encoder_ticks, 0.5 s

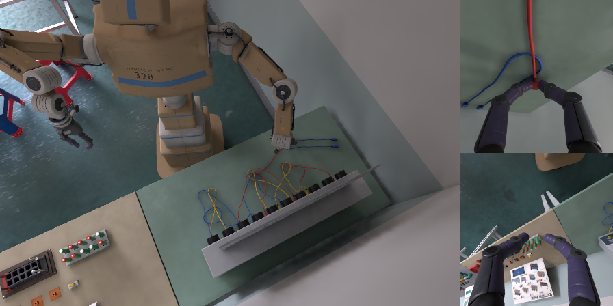R joints -28 141 49 123 -67 28 90, 362 -304 1167, 20 -4 -98, 26 97 1, 25, tips 0 -21 146, 0 21 147. L joints 75 47 -124 63 -73 -3 158, 266 571 817, -36 35 -87, -69 -72 0, 5, tips 0 9 145, 0 -13 146. Torso joints 576. Base. Camera 803 200 2144, -34 4 -94, 10 99 1
1727,3656,2609,3444,1282,2361,3074,25,0,-21,146,0,21,147,2907,2583,642,2770,1218,2019,3846,5,0,9,145,0,-13,146,576,0,0,2048

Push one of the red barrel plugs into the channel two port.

1727,3656,2609,3445,1282,2361,3074,24,0,-20,146,0,21,147,2992,2644,665,2877,1130,1994,3867,0,0,-4,139,0,8,137,576,0,0,2048
